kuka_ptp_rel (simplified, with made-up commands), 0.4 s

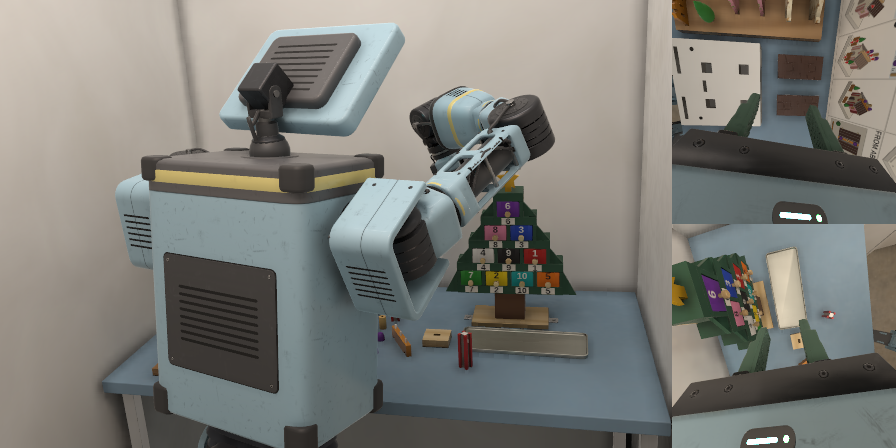R joints 122 20 -105 87 -83 101 -46, 492 -152 331, 12 -35 -93, -95 -31 -1, 40. L joints 102 44 -98 123 -91 102 -4, 346 234 192, -5 31 -95, 99 14 -1, 62. Torso joints 516. Base. Camera -931 -794 765, 78 55 -28, 56 -83 -8

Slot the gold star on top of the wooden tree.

R: PTP_REL {A1 0.09, A2 4.18, A3 -1.09, A4 8.76, A5 0.75, A6 -2.47, A7 5.01}
L: PTP_REL {A1 -0.11, A2 -0.07, A3 -0.07, A4 -0.16, A5 -0.04, A6 -0.06, A7 -0.09}
